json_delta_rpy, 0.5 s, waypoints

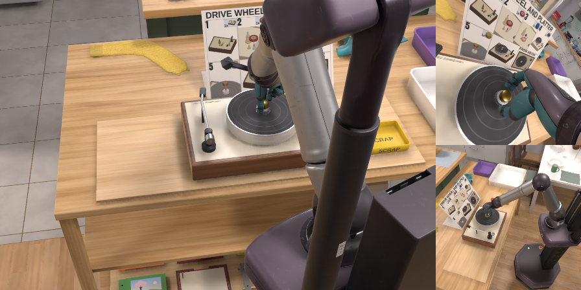R 564 -163 155, 0 1 -100, 65 -76 -1, 46, tips 15 16 124, 24 77 126, 7 78 125, -10 40 66, -21 39 60. Base. Camera -392 533 1112, 63 -36 -69, -50 -87 0

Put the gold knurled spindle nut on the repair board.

{"arm": {"position": {"x": 1.3, "y": 1.9, "z": 1.4}, "rotation": {"roll": -0.8, "pitch": 0.0, "yaw": -70.1}, "thumb": {"thumb_x": 0.1, "thumb_y": 0.1, "thumb_z": 0.0}, "middle": {"middle_x": 0.0, "middle_y": -0.2, "middle_z": 0.0}, "little": {"little_x": 0.2, "little_y": -0.1, "little_z": 0.0}}, "base": {"forward": 0.1, "left": -0.1, "turn_left": 0.0}}
